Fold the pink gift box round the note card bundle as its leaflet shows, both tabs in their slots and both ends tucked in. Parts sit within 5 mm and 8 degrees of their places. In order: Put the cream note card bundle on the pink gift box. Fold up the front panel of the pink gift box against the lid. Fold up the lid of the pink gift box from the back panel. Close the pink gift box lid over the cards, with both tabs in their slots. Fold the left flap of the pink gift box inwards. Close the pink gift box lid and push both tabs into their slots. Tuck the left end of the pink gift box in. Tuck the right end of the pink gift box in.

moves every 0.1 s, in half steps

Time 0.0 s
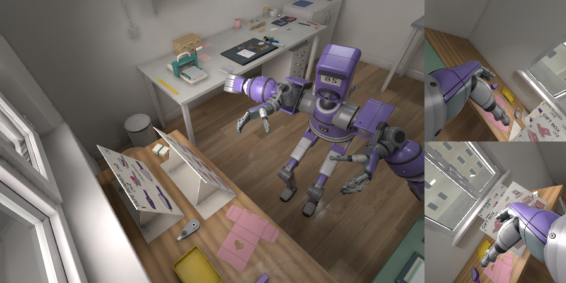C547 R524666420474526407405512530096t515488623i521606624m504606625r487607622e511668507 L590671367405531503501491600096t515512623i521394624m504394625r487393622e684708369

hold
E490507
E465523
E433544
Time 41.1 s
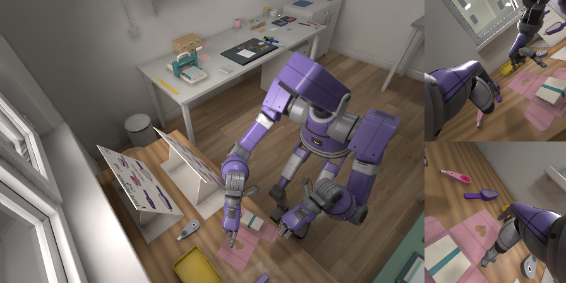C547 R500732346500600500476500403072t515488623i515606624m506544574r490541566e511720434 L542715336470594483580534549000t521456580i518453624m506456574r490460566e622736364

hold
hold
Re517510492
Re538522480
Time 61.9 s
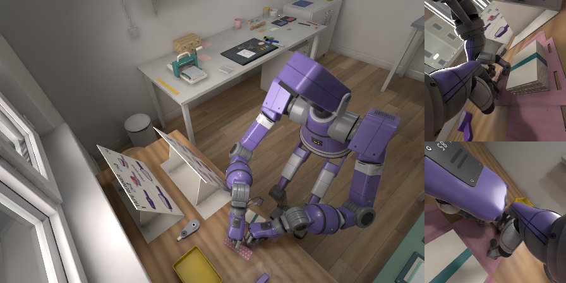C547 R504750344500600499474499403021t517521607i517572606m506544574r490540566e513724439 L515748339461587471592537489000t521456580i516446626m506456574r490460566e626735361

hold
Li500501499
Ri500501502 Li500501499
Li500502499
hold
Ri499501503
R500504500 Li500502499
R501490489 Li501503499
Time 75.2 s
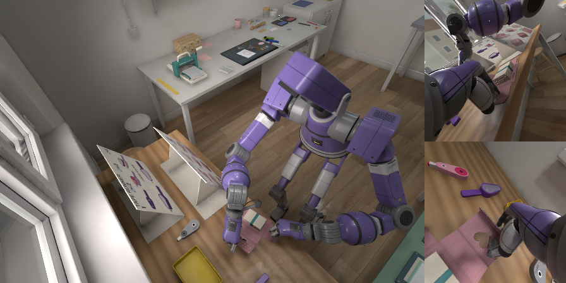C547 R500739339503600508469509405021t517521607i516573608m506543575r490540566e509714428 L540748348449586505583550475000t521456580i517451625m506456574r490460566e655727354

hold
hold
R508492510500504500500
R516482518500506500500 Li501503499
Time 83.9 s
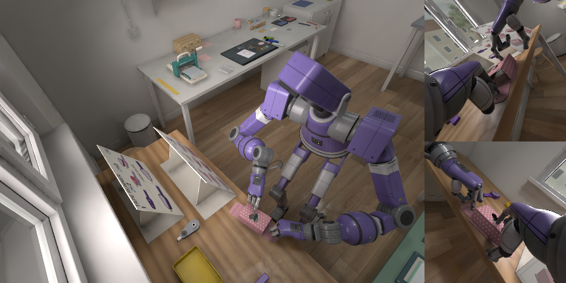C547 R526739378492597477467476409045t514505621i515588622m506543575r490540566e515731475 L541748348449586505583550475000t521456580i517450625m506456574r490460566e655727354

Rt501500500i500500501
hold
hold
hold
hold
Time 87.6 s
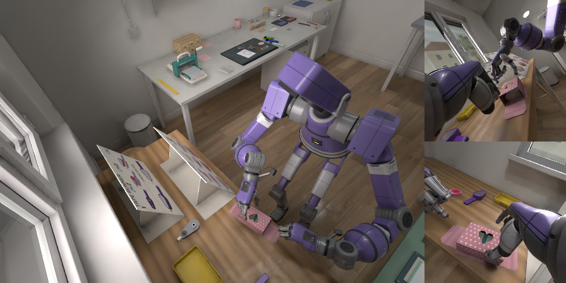C547 R519732365516595473436490424053t514501623i516594624m506544588r490539574e517733457 L545732343439572533563569466000t521456580i517453624m506456574r490460566e652725350

Rt502488500i505511500m498560538r498554550
Rt500492499i503506499m499553518r498564529
Rm500526502r500538507
Rm500510499r500518498
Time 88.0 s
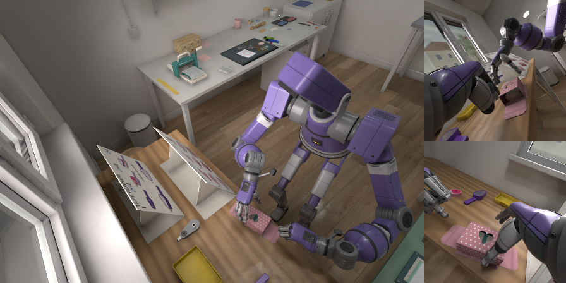C547 R519732365516595473436490424096t515488623i521605625m504601626r487595624e517733457 L545732343439572533563569466000t521456580i517453624m506456574r490460566e652725350

Rr500507498
Lt500499502i500496501
Ri500502499 Lt499501515i498482504
Rr500501500 Lt497517537i497461504
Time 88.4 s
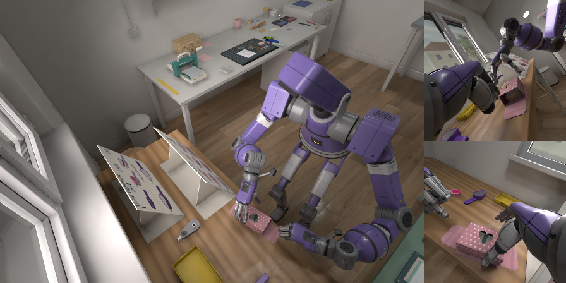C547 R519732365516595473436490424096t515488623i521603625m504606625r488606621e517733457 L545732343439572533563569466000t521456584i517450625m506456574r490460566e652725350

Lt494545541i497449500
Lt495551528i499461498
Lt497539509i500474495
Lt499519498i501487496
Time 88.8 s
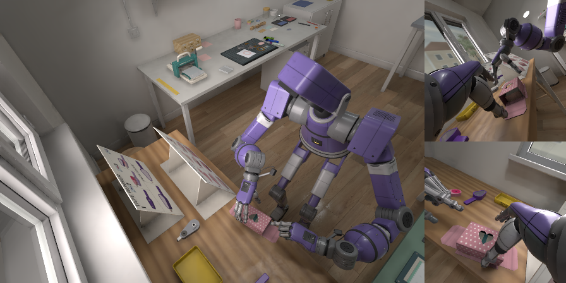C547 R519732365516595473436490424096t515488623i521602626m504606625r488607621e517733457 L545732343439572533563569466055t515500625i515403626m506456574r490460566e652725350

Lt500508498
Lt500504499
Li500499500
hold
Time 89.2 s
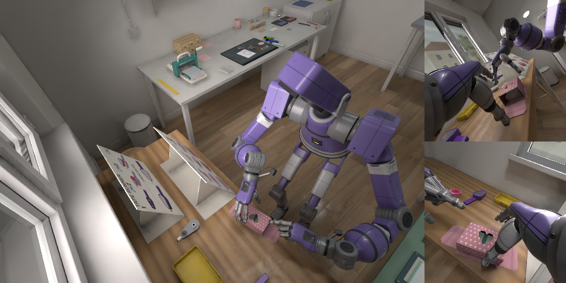C547 R519732365516595473436490424096t515488623i521602626m504606625r488607621e517733457 L545732343439572533563569466072t515512623i515394623m506456574r490460566e652725350

hold
R500502500t500504501i500502499m500499500r500499500 L500502500i500501500
R500512500t500505501r500496500 L500514500502500505500t500494502i500506502
R500526500t500503501i500501500m500496500 L500524500505500509500t500489502i500511502
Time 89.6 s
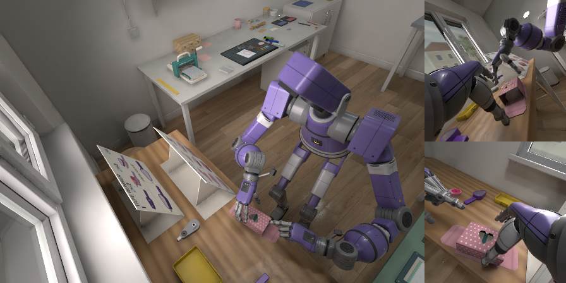C547 R519732365516595473436490424096t515490623i521600626m504606625r488606621e517733458 L545732343439572533563570466072t515512623i515395624m506456574r490460566e651726351

R500540500 L500520500506500507500t500489501i500516501
R500546500 Lt500489500i500513500
R500540500 Lt500491499i500510499
R500532500 Lt500490500
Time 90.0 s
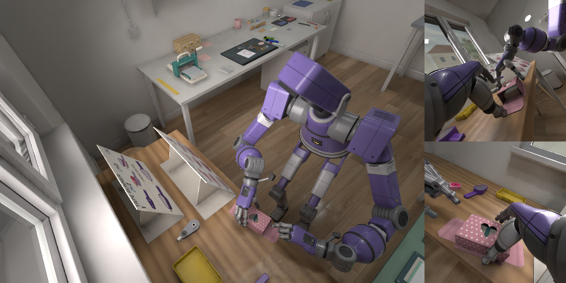C547 R519741365516595474436490424096t515491624i521602625m504602625r488603621e520735462 L545735343436568535560573468047t515497625i515413625m506456574r490460566e651728353

R502518501 Lt500495500i500506500
Lt500495500i500505500
R500500500 Lt500496500
hold
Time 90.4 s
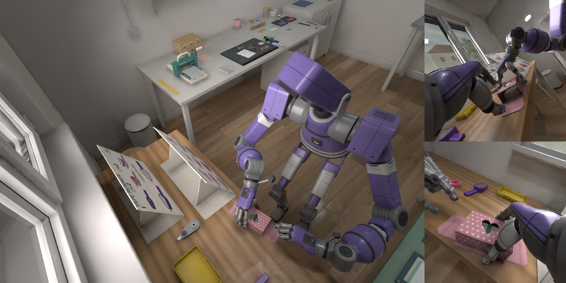C547 R519744365516595473436490424096t515491624i521602625m504602625r488603621e521736464 L545735343436568535560573468036t515489624i515420625m506456574r490460566e651728353

Lt499500500i500502500
Lt500493500i500509500m500500499r500500498
Rt500505500i500497500m500495500r500495500 Lt500501500i500501500m501500500r500500499
Lt501491499i501507499m500500499r500500499
Rt500505500i500496500m500495500r500495500 Lt500501500i500495500m500500501r500500501
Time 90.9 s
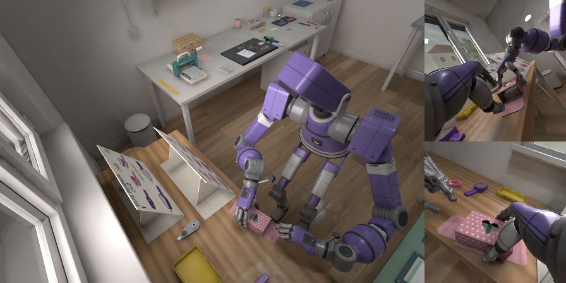C547 R519744365516595473436490424088t515495625i521599626m504599625r488599621e521736464 L545735343436568535560573468031t515486624i516424625m506456574r490460565e651728353

Rt500504500i500496500m500495500r500494500
Rt500505500i500496500m500495500r500494500 Li499494501
Rt500505500i500497500m500495500r500494500
Rt500505500i500497500m500495500r500494500
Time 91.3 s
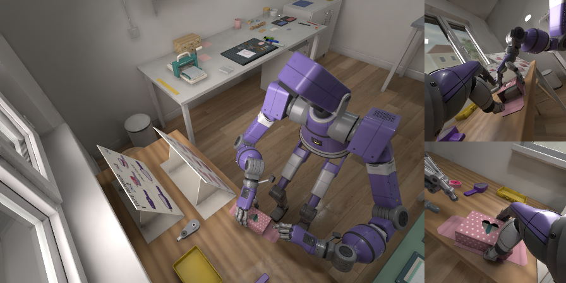C547 R519744365516595473436490424077t515501624i521594626m504593625r488592621e521736464 L545735343436568535560573468033t515486625i515420625m506456575r490460566e651728353

Rt500505500i500497500m500495500r500494500
Rt500501500i500497500m500495500r500499500
Rt499500500i500497500m499500500r500501500
Ri500497500m500501500 L499506502
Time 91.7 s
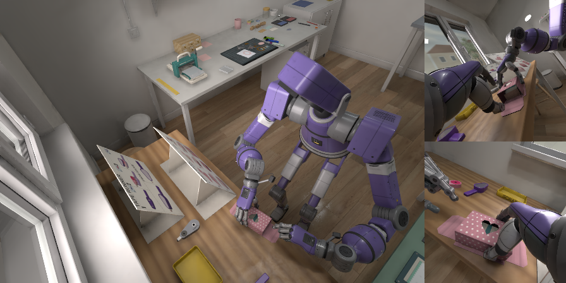C547 R519744365516595473436490424074t515501624i521591626m504590625r488590621e521736464 L545735343436568535560573468033t515486625i515419626m506456575r490460566e651728353

Rt500501500i500497500 L497516503
Rt500502500i500501500m500499500r500499500 L496524505
Rt500510501i500497500m500497500r500498500 L496524505
R500496500t501518500i500492500m500495499r500497500 L497516503
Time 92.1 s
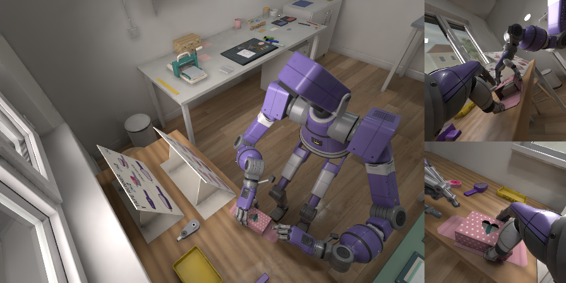C547 R519744365516595473436490424074t515501624i521590626m504590625r488590621e521736464 L544739344436568535560573468033t515486625i515419626m506456575r490460566e650730355

R500488500t501523499i500489500m500493499r500496500 L497508501
R500482500t501521499
R500480500t500522499i500488500m500492500r500496500 L499500502
R500484500 L496500505
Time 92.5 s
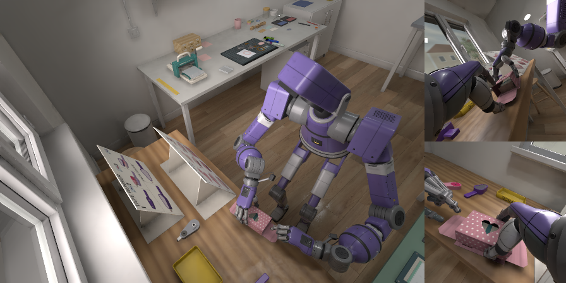C547 R519740365516595473436490424071t516504624i521590625m504590625r487590621e520735462 L544740344436568535560573468033t515486625i515419626m506456575r490460566e649730355

R500492500 L489500510
L483500512
L483500514
R500504500 L485500513
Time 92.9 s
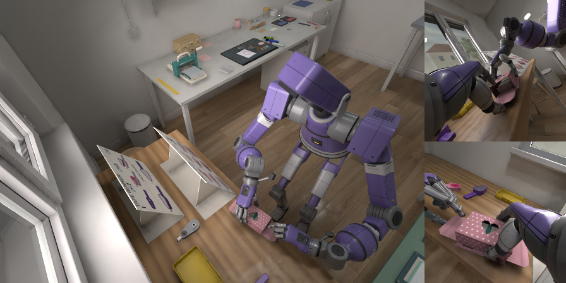C547 R518739365516595473436490424071t515503624i520589625m503589625r487589621e519735462 L541740346436568535560573468037t514490625i515419626m506456575r490460566e647731356

R503514499
R501520498t501520498i500487499m501491499r500496500
R500518500i500486499m501490499r500496500 Lt501498500
R500514500 L497492501498500499500
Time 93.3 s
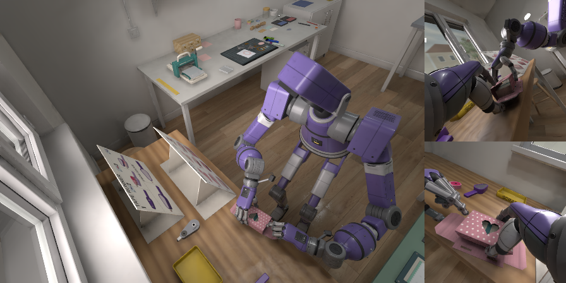C547 R519742365516595473436490424062t515509624i521587625m504586625r487587621e520736463 L540740347436568535560573468034t515487625i515420626m506456575r490460566e647731356

R500512500m500491499 L493480506495500496500
Rm500492499 L487470509496500494500t500498500e498482479
R499504502 L483464512e496484480
L480464515
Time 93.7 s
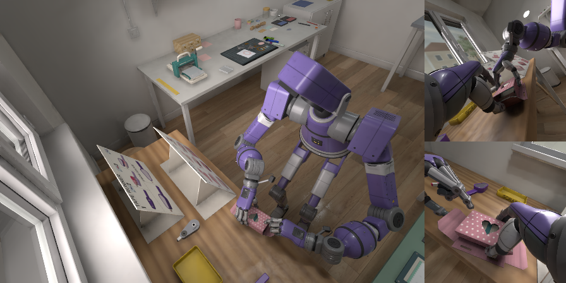C547 R519744365516595473436490424062t515509624i521586625m504586625r487586621e521736464 L538736349438571534562571466034t515487625i515420626m506456575r490460566e646728352

L476468518
L475474521
L475482521t500499499
L478488519
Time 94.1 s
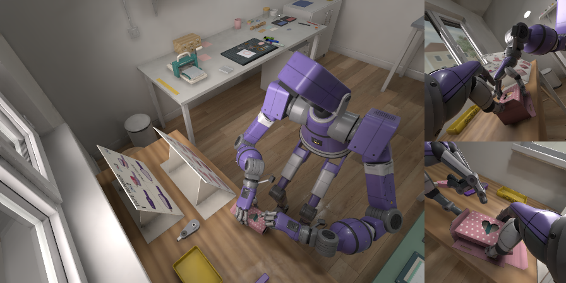C547 R519744365516595473436490424062t515509624i521586625m504586625r487586621e521736464 L533730353438571534562570466033t515487625i515420626m506456575r490460566e643728351

L483492512t500498499
L487496509
L490500508t500495500
L492502507
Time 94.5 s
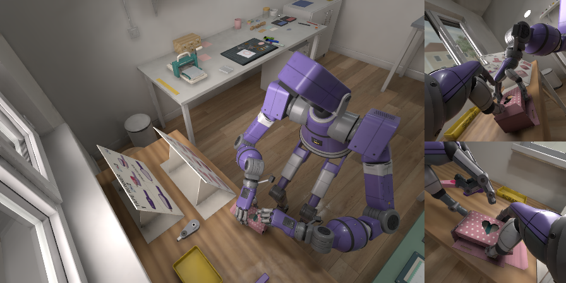C547 R518744365516595473436490424062t515509624i521586625m504586625r487586621e521736464 L530728355438571534562570466036t514489624i515420626m506456575r490460566e640728351

L493502506t501495501
hold
L497502501t501500501
L503500497499500497500t500502500
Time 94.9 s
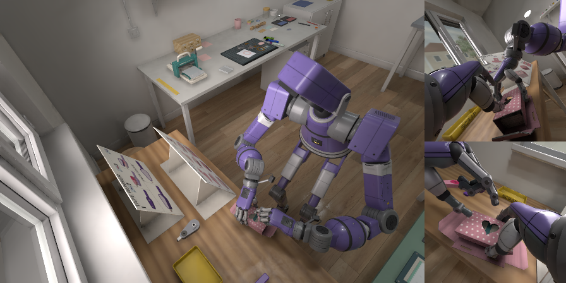C547 R518744365516595473436490424062t515509624i521586625m504586625r487586621e521736464 L528728356438571534562571466031t515484625i515420626m506456575r490460566e640728351

L511498490497500492500
L518498484491500485500t500502500
L523502480488500479500t500501500
L526506477486500474500
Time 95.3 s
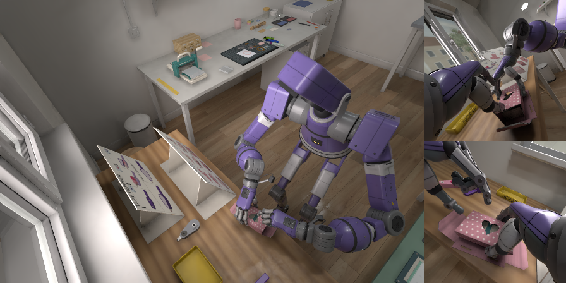C547 R518744365516595473436490424062t515509624i521586625m504586625r487586621e521736464 L532729353446579529569562462033t515486625i515420626m506456575r490460566e642724347

L525508479485500471500
L519506482488500477500
hold
hold
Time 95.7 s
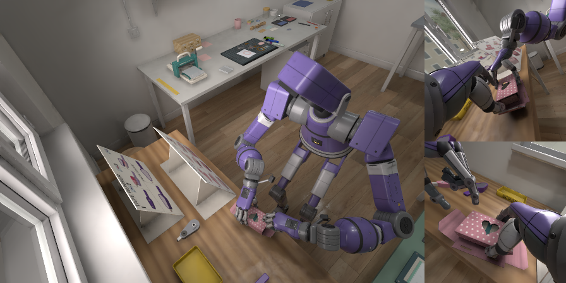C547 R518744365516595473436490424062t515509624i521586625m504586625r487586621e521736464 L537730350459588523578547458033t515487625i515420626m506456575r490460566e643718342

hold
hold
Lt516493501i501490499m500500505r500500501
Lt542471493i503470494m499491529r500501515
Lt553448477i506454485m497449550r497475547
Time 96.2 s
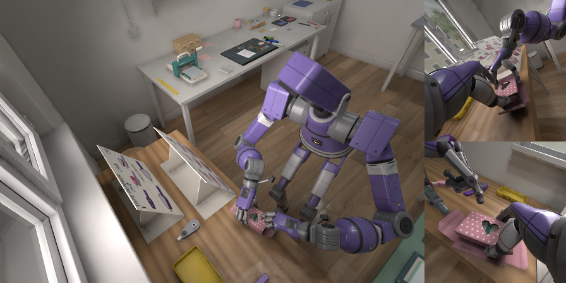C547 R519744365516595473436490424062t515509624i521586625m504586625r487586621e521736464 L537730350459588523578547458029t544472624i517401623m505454593r490462575e643718342

Lt537432460i509450474m498405532r493424548
Lt504435454i509466478m499404501r493402519
L501500498t487456468r496422488
L501500498498500499500t488482487i502496496m501481486
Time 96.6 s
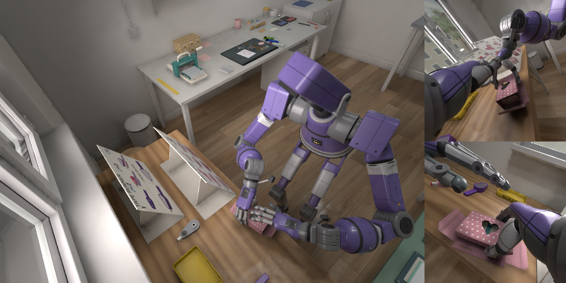C547 R518744365516595473436490424062t515509624i521586625m504586625r487586621e521736464 L537730349459588523578547458029t563400575i526358599m504353609r483364606e643718342

Lt496500501i497511510m500500499r500490491
Lt496514511i491539526m499542518r500518512
Lt487528513i491572528m500588503r504570514
Lt475540508i495579515m502595468r507596481
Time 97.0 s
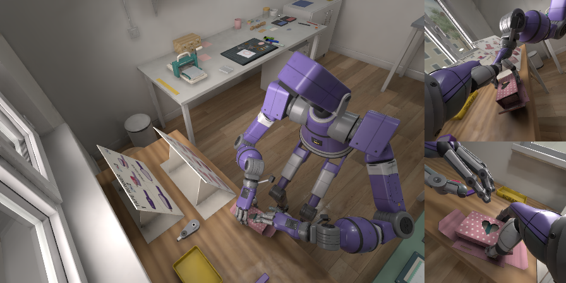C547 R519744365516595473436490424062t515509624i521586625m504586625r487586621e521736464 L537730349459588522578547458001t555411586i518394624m503396625r484385617e643718342

Lt468543496i499554502m503561450r506576454
Lt476529493i501523497r504532452
Lt485517494i500505499
Lt494506497i500503499m500500496r500500492
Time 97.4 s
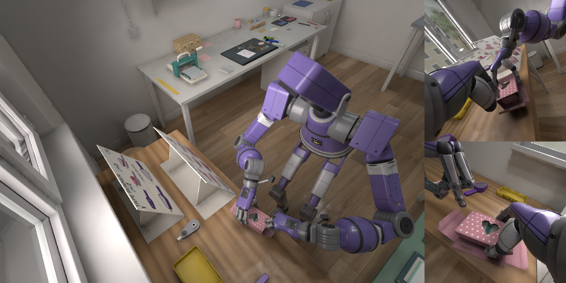C547 R519744365516595473436490424062t515509624i521586625m504586625r487586621e521736464 L537730349459588522578547458000t523454582i517448626m506456576r490460568e643718342

L500502500r500500497
L504512502499494502500t498502499i500504499m500500499
L507522503496488505500
L511534505492480507500t498501499e543510517
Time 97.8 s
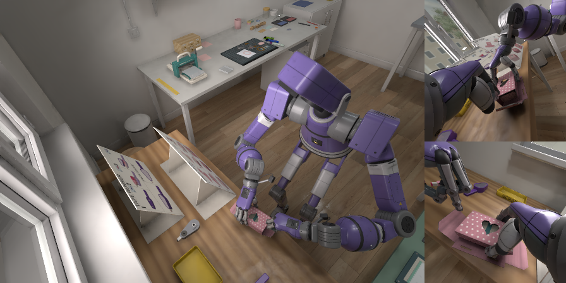C547 R519744365516595473436490424062t515509624i521586625m504586625r487586621e521736464 L537733350457588519579547460000t522455581i517451625m506456574r490460566e646719343

L513544506491476509500e548512524
L514558504494480508500
L512564499496488505500
L509558495497494501500
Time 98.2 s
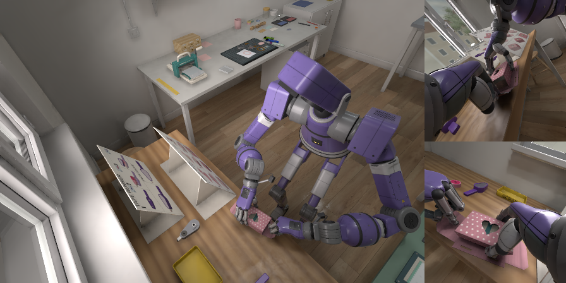C547 R519744365516595473436490424062t515509624i521586625m504586625r487586621e521736464 L540746349450586508581550470000t521456580i517453624m506456574r490460566e654722349

L503540497
L501520498
L502516501
hold
hold
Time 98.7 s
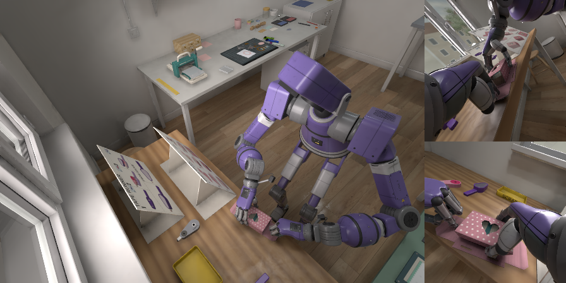C547 R519744365516595473436490424063t515508624i521587625m504586625r487586621e521736464 L541748349449586508581551470000t521456580i517451625m506456574r490460566e656723350

Rt500509500i500493500m500496499r500498500
Rt500499500i500499500m500499500r500499500
Ri500501500m500501500r500501500
Rt500499500i500502500m500502500r500502500 Li500501500
Rt500499500i500502500m500502500r500503500 Li500502499
Rt500498500i500502500m500503500r500503500
Rt500491500i500508500m500508500r500508500
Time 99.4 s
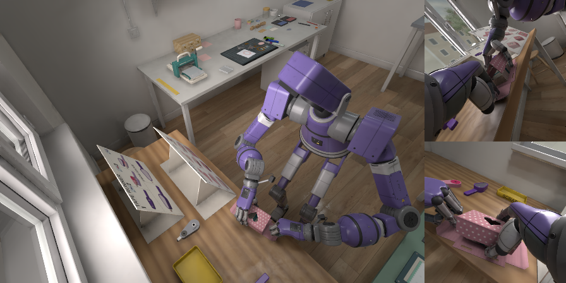C547 R519744365516595473436490424068t515506624i521590625m504589625r487589621e521736464 L541748349449586508581551470000t521456580i517451625m506456574r490460566e656724350

Rt500486500i500514499m500513500r500512500 Li500501500
Rt500487500i500515498r500512500 Li500500501
Ri501510498 Li500501500
Ri500501500 Li501504499
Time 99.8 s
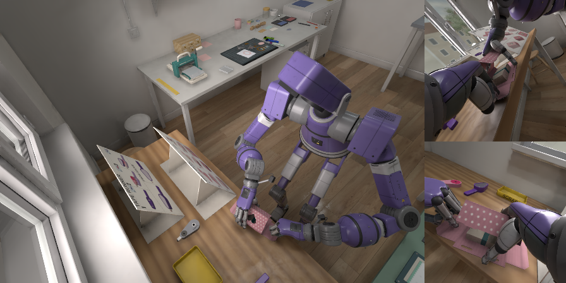C547 R519744365516595473436490424096t515491624i521606624m504602625r487603621e521736464 L541748349449586508581551470000t521456580i517451625m506456574r490460566e656724350

Ri500497502
Ri500496502
Li501504499
R506500496i500497501 Li500504498
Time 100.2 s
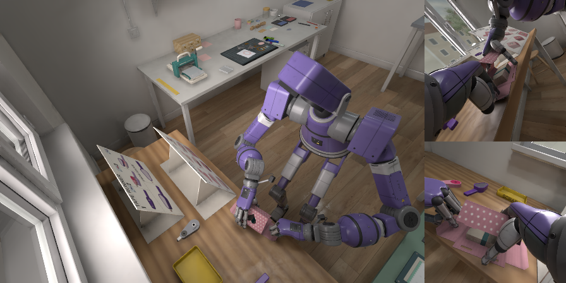C547 R519744365516595473436490424096t515491624i521605625m504602625r487603621e521736464 L540748349449586508581551470000t521456580i517451625m506456574r490460566e656724350

R517498492500502500500 Li500505498
R529496489i500497501 Li500503499
R537496486502502501500i500497501 Li501503499
R541496488 Li500503499
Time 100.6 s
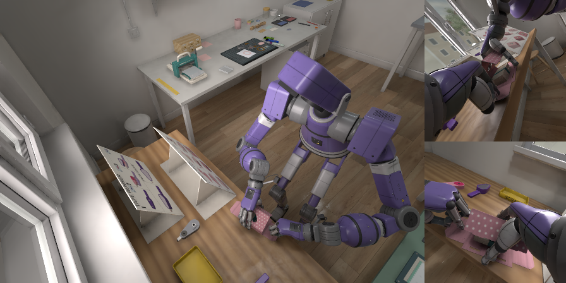C547 R524743363515595473435490425096t515491624i521603625m504602625r487603621e524737460 L540748349449586508581551470000t521456580i517452624m506456574r490460566e655724350

R539498491 L500516500i500503499
R531500499 Li500502499
R522500505 Li500503499
R512500508
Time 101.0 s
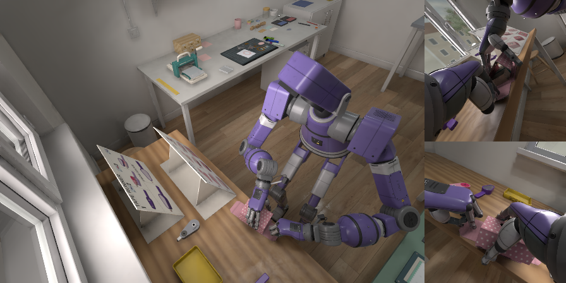C547 R531742363515595473434490425096t515491624i521603625m504602625r487603621e527739458 L540748349449586508581551470000t521456580i517452625m506456574r490460566e655724350

hold
hold
Ri501498500
Rr500499501
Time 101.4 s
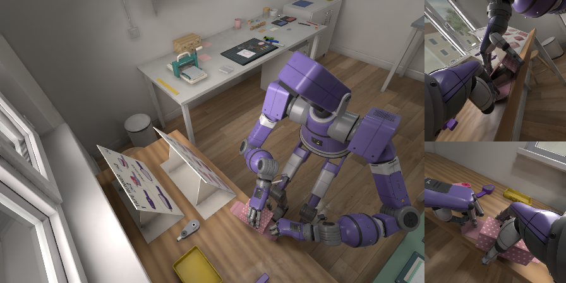C547 R532742364515595474435490425096t515491624i521602625m504603625r487604621e527739458 L540748349449586508581551470000t521456580i517452625m506456574r490460566e655724350

Ri501499500r500499500
hold
R500502500
Li501504498
R492496494502498501500e485492493
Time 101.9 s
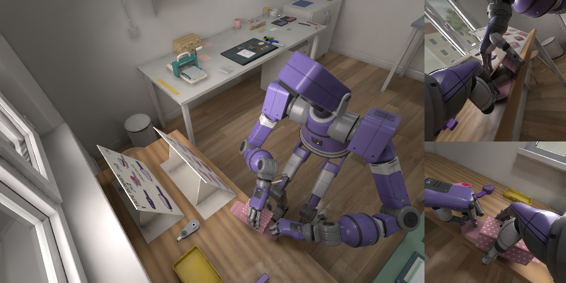C547 R532742364515595474435490425096t515491624i522602625m504603625r487604621e527739458 L540748349449586508581551470000t521456580i517451625m506456574r490460566e655724350

R478488486506494505500i499500500m501498500
R466476487510488511500
R462462496513484515500m501500500 Li501506498
R466456507516482518500m500501500 Li500501500
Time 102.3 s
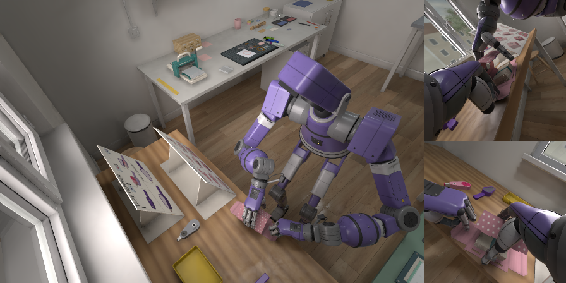C547 R526737362510598481442491419095t515491624i521602625m505602625r487603621e520734453 L540748349449586508581551470000t521456580i517451625m506456574r490460566e655724350

R472456514518480519500m499501500 Li501506498
R478458519518480519500i500501500 Li500504499
R484462526516480518500
R488468527515480516500 Li501506498
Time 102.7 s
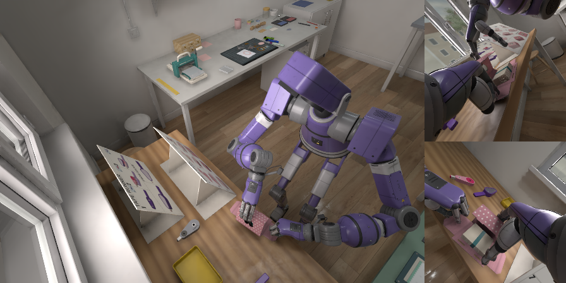C547 R520728367497600494456494410096t515491624i521603625m504603625r487603621e511726448 L540748349449586508581551470000t521456580i517451625m506456574r490460566e656724350

R490476522512484512500 Li501507498
R493484515507490510500
hold
R500500500502500501500
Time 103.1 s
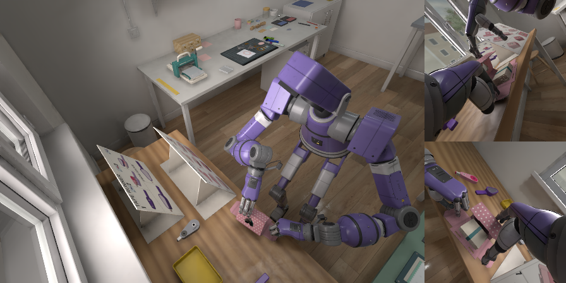C547 R519724371490600499464496407096t515491624i521603625m504603625r487603621e508723448 L540748349449586508581551470000t521456580i517452625m506456574r490460566e655724350

hold
R498502499
hold
Li501507497
hold
Li501508497
hold
